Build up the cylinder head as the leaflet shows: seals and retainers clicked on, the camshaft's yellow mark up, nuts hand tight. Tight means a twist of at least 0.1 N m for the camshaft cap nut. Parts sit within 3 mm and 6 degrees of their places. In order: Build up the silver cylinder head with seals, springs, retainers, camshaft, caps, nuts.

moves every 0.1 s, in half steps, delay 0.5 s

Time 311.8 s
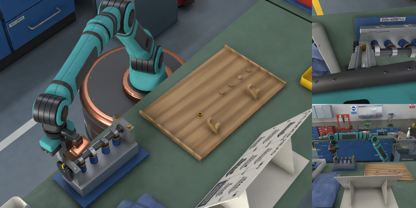C550 R420847484500600500565500576013

R500498502498652500500
R501498502498652501500
R501498502500654500500
R500498500500654500500
R500498500500654500500
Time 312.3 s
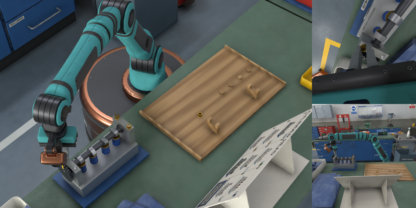C550 R420847484500600500599500484013

R500498500500654500500
R500498500500652500500
R500498502500652500500
R500498502500652500500
R501498502500654500500
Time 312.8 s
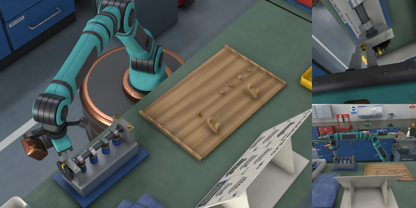C550 R420847484500600500538500408013

R501498502500652500500
R500498503500640500500
R501498503500622500500
R501498503500586500500
hold
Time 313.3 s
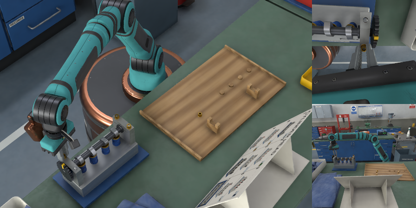C550 R419847484500600501441500419013

hold
hold
hold
hold
R500496502498502500514
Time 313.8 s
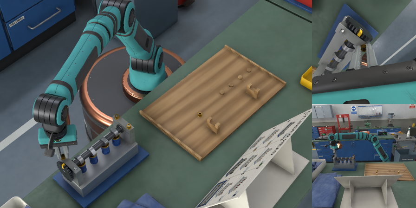C550 R419847484500600501400500494013

R500496502498502500506
R500496502500500500500
R498492504500476498500
R498488504500448498500
R498486504500410500500
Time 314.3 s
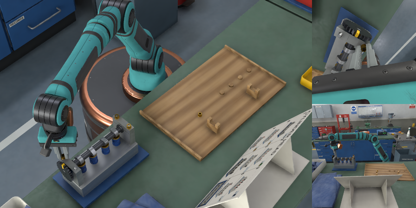C550 R419847484500600501400500503013

R500488502500382500500
R500494502500364500500
R500496500500354500500
R499496502500350500500
R500496503500350500500
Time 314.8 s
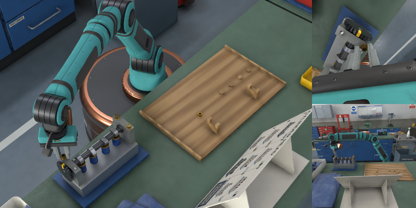C550 R419846484500600501400500494019

R500496503500350500500
R499496503499350498500
R498498502498348498500
R498498502498348500500
R500498502498348500500
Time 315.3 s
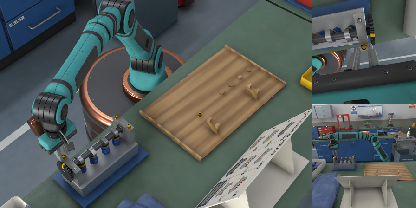C550 R420845484500600501441501419019

R499496502500348500500
R501498503500350500500
R499498504500350500500
R499498506499350498500
R500496504499348498500
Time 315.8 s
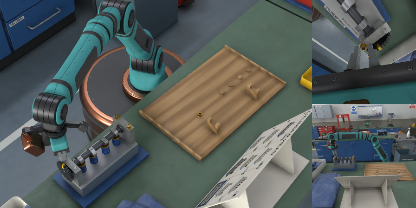C550 R420845484500600500538500407019

R498496502500348500500
R498496502500348500500
R499496504500350500500
R498496504500350500500
R498496503500350500500
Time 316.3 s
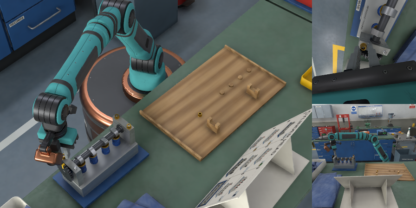C550 R420845484499600500599501484019

R498496501500348500500
R499498503502348499500
R499502503502360499500
R500508502500378498500
R500510502500412498500
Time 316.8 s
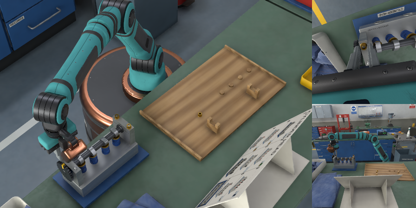C550 R420845484500600500565500576019

hold
R498502504500478500500
R498498504500492500482
hold
hold
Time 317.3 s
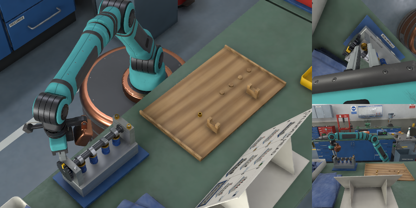C550 R420846484500600500474500597019

hold
hold
R499496502500522500500
R499496502500550500500
R499496502500586500500
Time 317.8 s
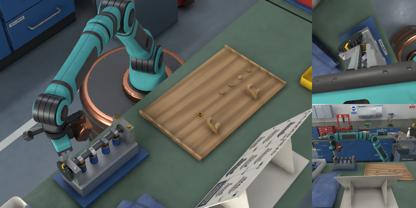C550 R419847484501600500453500588013

R499496502499616502500
R499496502499636502500
R500496500498646502500
R500496500498650500500
R501496502498652501500
R501498502498652501500
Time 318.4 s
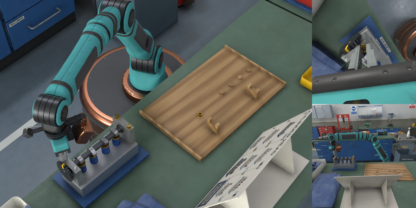C550 R419847485501600501472500596013

R500498500498652501500
R500498500499652502500
R499498502497650501500
R499498502498650501500
R500498502498650502500
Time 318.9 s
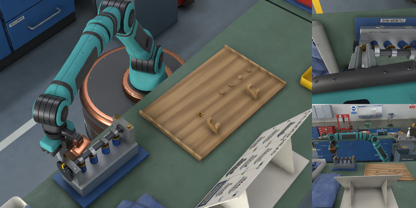C550 R420847484500600500562500578013

R500498502498652500500
R501498502500652500500
R500496500500652500500
R500496500500652500500
R499496502500652500500
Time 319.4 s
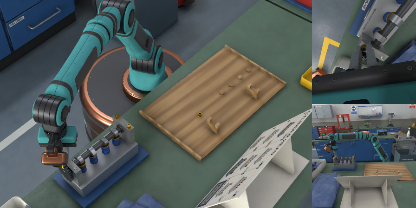C550 R420847484500600500599500488013

R499496502500652500500
R500498502500650500500
R500498502500650500500
R500498502500650500500
R501498502500652500500
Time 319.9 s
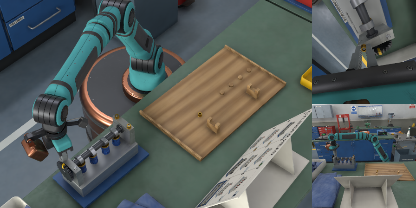C550 R420847484500600500541500409013

R499498503500652500500
R499498501500642500500
R499496502500624500500
R499496502500592500500
hold
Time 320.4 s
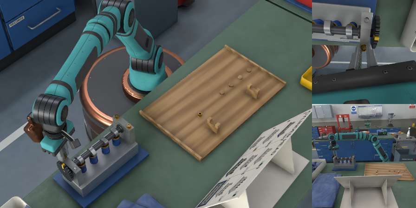C550 R419847484500600501444500417013

hold
hold
hold
hold
R500496502500500500515
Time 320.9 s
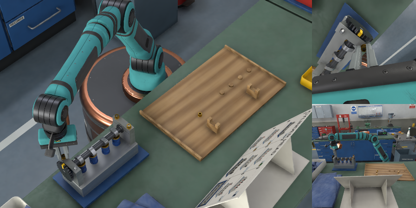C550 R419847484500600501400500493013

R500496502500500500506
hold
hold
hold
R498492502498482500500
